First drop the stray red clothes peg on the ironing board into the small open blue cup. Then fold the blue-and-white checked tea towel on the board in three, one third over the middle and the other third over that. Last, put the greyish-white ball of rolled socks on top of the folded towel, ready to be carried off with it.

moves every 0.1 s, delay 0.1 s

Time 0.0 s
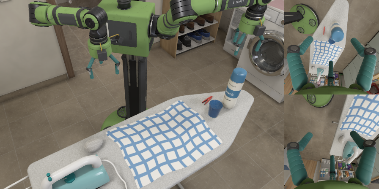C545 R457654433500600500597500476102e398610467 L601644456500600500597500476102e533596447

hold
L499503503500504500500
L498507507500510500494
L496512512500517499500
L495515515501522499497
L494516517501525499500
L494517518501526499497
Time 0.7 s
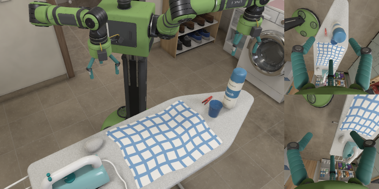C545 R457654433500600500597500476102e398610467 L601647459501600500593499463093e531595448

L494517518501526499500
L494518518501527499497
L494518518501527499500e494488512
L493518518501527499497e495487513
L493518518501526499500e496486514
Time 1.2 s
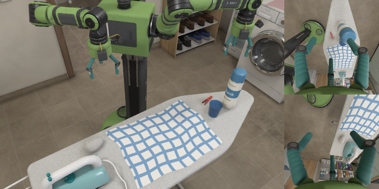C545 R457654433500600500597500476102e398610467 L599653466502600501575499434087e529591451

L493518518501526499497
L494518516501526499500
L494518514501527499497
L493518512501527499500
L493518511501527499497
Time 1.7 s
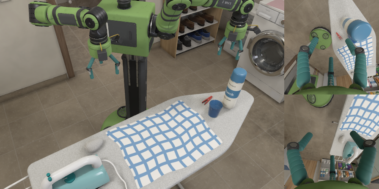C545 R457654433500600500597500476102e398610467 L596660472504600501548499412078e528586456

L492518509501527499500
L493518508501526499497
L492518506501526499500
L493518504501526499500
L492518501500527499500e501489518
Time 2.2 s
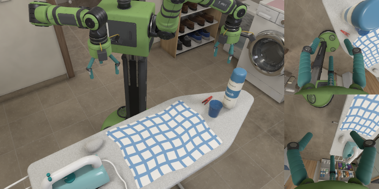C545 R457654433500600500597500476102e398610467 L593667476505600500515500401072e528582461

L492518500500527499494e502489519
L491517498500527499500e503490519
L491517496501527499497e503491516
L491517494501526499500e504493513
L491518492501526499497e503497506
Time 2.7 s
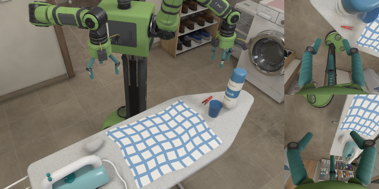C545 R457654433500600500597500476102e398610467 L590674476506600499479500402064e529579467

L491518491501526499500e503499502
L491518489501527499497e504499502
L491518487500527499500e506498505
L490518485500527499500e505500501
L490518485500526499500e505501499
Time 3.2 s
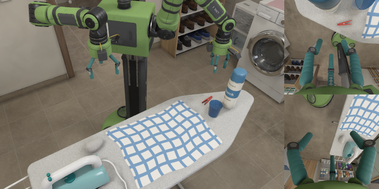C545 R457654432500600500597500476102e398610467 L587681472507600498447502415058e531578469

L490518484501526499494
L490518484501526499500
L490519484501527499500
L491519485500527499500
L492520486500527499495
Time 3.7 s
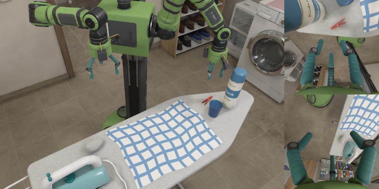C545 R457654432500600500597500476102e398610467 L583688466507600497421504438052e533578469

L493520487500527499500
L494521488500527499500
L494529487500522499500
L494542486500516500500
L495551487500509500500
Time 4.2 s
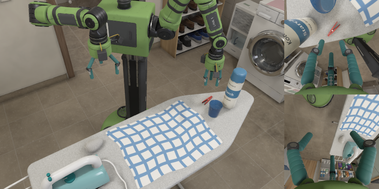C545 R457654433500600500597500476102e398610467 L581696461507600495405505469047e543578472

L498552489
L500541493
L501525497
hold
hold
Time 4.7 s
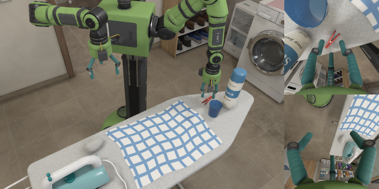C545 R457654432500600500597500476102e397610467 L580713458506600495403505477047e562588469

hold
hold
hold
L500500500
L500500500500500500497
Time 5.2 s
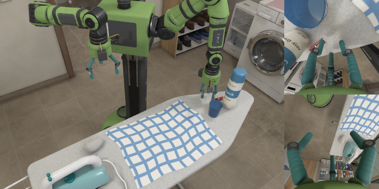C545 R457654432500600500597500476102e398610467 L580714458507600494403505477047e563588470

L501500500502503499500
L503500500504508497497
L506500499507513495500
L508501499510517494500
L509501499511519493500
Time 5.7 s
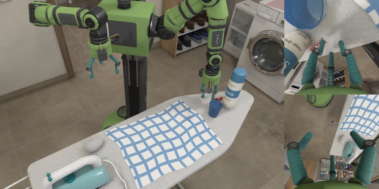C545 R457654433500600500597500476102e398610467 L580713458509600497402508483043e561589467

L509501499512521493496
L510501499512521492500
L510501499512521492500
L510501499512521492500
L510500499512521492497
